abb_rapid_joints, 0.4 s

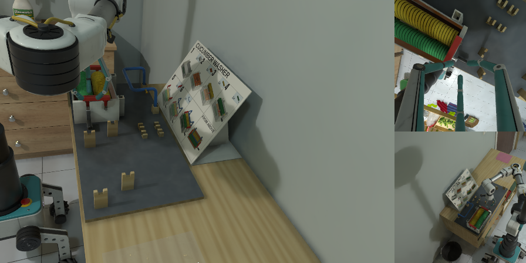R joints 84 61 -82 128 -91 91 -18, 350 -176 143, 0 5 -100, -9 -100 -5, 40, tips 0 -26 200, 23 13 199, -23 13 200. Torso joints 370. Base. Camera 245 -1051 635, 42 71 -57, 90 -41 16
MoveAbsJ [84.3,61.1,-82.3,128.5,-91.2,91.0,-18.1], vmax, fine, tool0;
g_MoveTo 40.1;
Set_thumb [0.0,-26.3,199.7];
Set_index [23.1,13.3,199.2];
Set_middle [-22.9,13.2,199.6];
Set_torso [370.2];
Set_base [0.0,0.0,0.0];

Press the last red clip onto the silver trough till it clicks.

MoveAbsJ [85.5,52.1,-82.7,123.2,-91.7,94.4,-13.5], vmax, fine, tool0;
Set_thumb [0.0,-26.4,199.7];
Set_index [23.2,13.3,199.1];
Set_middle [-22.9,13.3,199.5];
Set_base [0.0,-0.1,0.0];
